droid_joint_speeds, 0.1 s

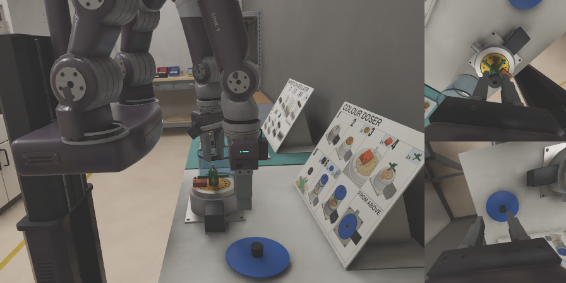R joints 12 23 17 124 0 16 -12, 349 -251 162, -1 0 -100, 0 100 0, 50. L joints -39 18 25 120 0 16 160, 293 2 162, 1 -1 -100, -85 -52 0, 29. Torso joints 828. Base. Camera 306 -812 443, -2 96 -29, 100 0 -5

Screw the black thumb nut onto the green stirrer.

[0.00, 0.00, 0.00, 0.00, 0.00, 0.00, 0.00, 0.47, 0.02, 0.07, 0.08, 0.00, 0.00, -0.15, -0.02, 0.83, 0.000, 0.000, 0.000, 0.00]
